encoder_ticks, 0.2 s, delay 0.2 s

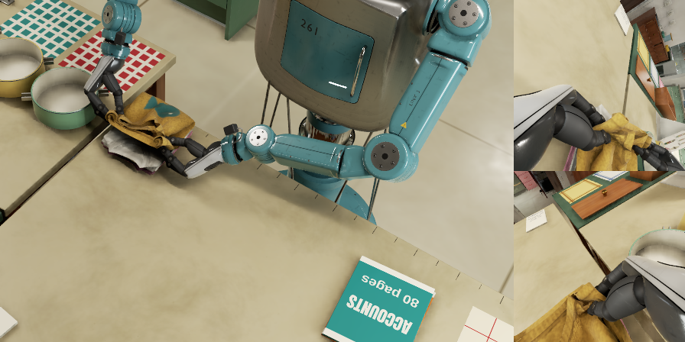R joints 32 86 -68 116 30 -20 137, 415 -346 857, 29 74 -61, 62 -63 -47, 1, tips 12 35 125, 21 51 126, 3 52 127. L joints 53 6 -98 81 161 23 21, 410 -211 852, 0 -100 0, -73 0 68, 0, tips 12 -36 125, 19 -52 126, 4 -50 127. Torso joints 323. Base. Camera 1328 477 2166, -57 -29 -77, -54 84 9
2412,3028,1280,3367,2393,1821,3611,1,12,35,125,21,51,126,3,52,127,2646,2113,935,2964,3879,2315,2287,0,12,-36,125,19,-52,126,4,-50,127,323,0,0,2048

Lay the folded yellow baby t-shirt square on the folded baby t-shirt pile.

2412,3035,1278,3362,2399,1828,3604,0,15,47,123,21,45,124,4,46,125,2647,2122,934,2973,3879,2316,2286,0,16,-47,122,21,-42,123,4,-45,124,323,0,0,2048
